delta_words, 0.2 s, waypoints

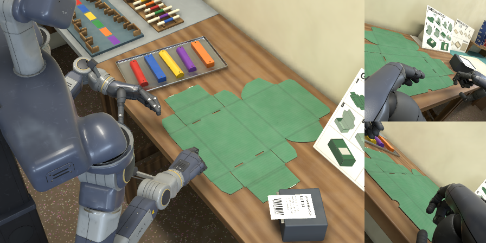R -12 1215 1025, 26 87 42, 46 -50 74, 17, tips 17 24 106, 17 70 108, 6 44 74, -10 40 66, -22 39 60. L -166 1152 1188, 33 41 -85, -94 8 -33, 96, tips 15 12 123, 21 -106 124, 4 -106 125, -13 -107 122, -28 -104 102. Base. Camera 1259, -2 70 71, 100 3 0

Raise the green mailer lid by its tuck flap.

R right 0 tipaway 0 open 1t500499499i500500500m500500500r500500500l501500499 L right 51 up 9 near 20 tipaway 1 cw 4 tipright 5 B500500500
